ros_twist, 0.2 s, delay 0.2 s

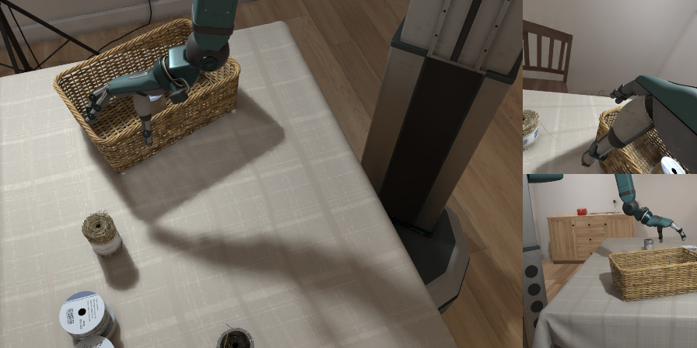R 445 -505 917, 46 -14 -88, 18 -95 25, 96, tips 15 -12 123, 21 106 124, 4 106 125. Camera 878 31 1648, -52 -27 -81, -47 88 0

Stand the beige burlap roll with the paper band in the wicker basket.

twist: {linear: {x: 0.199, y: 0.081, z: -0.063}, angular: {x: -0.03, y: -0.09, z: 0.31}}
gripper: {position: 0.096}
thumb: {thumb_x: 0.000, thumb_y: 0.000, thumb_z: 0.000}
index: {index_x: 0.000, index_y: 0.000, index_z: 0.000}
middle: {middle_x: 0.000, middle_y: 0.000, middle_z: 0.000}
